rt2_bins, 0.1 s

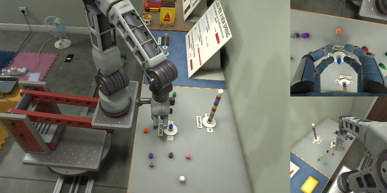R 553 -218 73, 1 0 -100, -17 99 0, 30, tips 18 -23 146, 18 23 146, -18 20 146, -18 -20 146. Camera 545 -725 771, -6 67 -74, 100 9 0

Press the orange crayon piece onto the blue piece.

0 121 127 125 128 128 128 193 128 128 128 128 128 128 128 129 129 128 127 129
